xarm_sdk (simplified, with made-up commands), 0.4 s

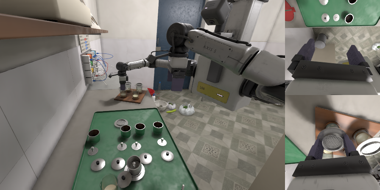R 462 -552 906, 0 0 -100, -33 -94 0, 59. L 475 71 1153, 0 0 -100, -52 -86 0, 94. Base. Camera 825 437 1329, -44 -79 -43, -88 48 2
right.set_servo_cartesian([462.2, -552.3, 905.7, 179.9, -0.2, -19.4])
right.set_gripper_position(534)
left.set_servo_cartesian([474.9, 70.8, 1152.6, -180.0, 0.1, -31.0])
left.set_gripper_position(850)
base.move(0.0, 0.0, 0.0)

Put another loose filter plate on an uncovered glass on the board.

right.set_servo_cartesian([462.0, -552.5, 903.7, 180.0, 0.0, -19.4])
right.set_gripper_position(666)
left.set_servo_cartesian([474.6, 71.2, 1152.4, -180.0, 0.1, -31.0])
